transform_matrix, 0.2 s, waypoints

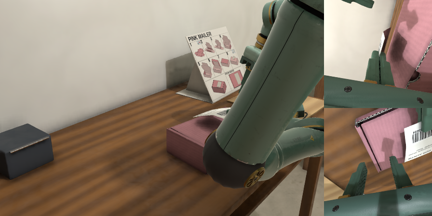R 468 -13 151, 20 17 -97, -10 98 15, 42. L 422 83 119, 98 21 -7, -7 -2 -100, 0. Base. Camera -187 619 463, 81 -44 -38, -48 -88 0
right matrix: -0.975 -0.097 0.198 0.468 -0.065 0.984 0.165 -0.013 -0.211 0.148 -0.966 0.151; gripper: 0.042
left matrix: 0.208 -0.068 0.976 0.422 -0.978 -0.016 0.207 0.083 0.001 -0.998 -0.069 0.119; gripper: 0.000
base: 0.000 0.000 0.000

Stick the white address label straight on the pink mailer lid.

right matrix: -0.965 -0.136 0.225 0.486 -0.109 0.986 0.126 0.012 -0.239 0.097 -0.966 0.144; gripper: 0.037
left matrix: 0.199 -0.080 0.977 0.422 -0.980 -0.018 0.198 0.083 0.002 -0.997 -0.082 0.115; gripper: 0.002
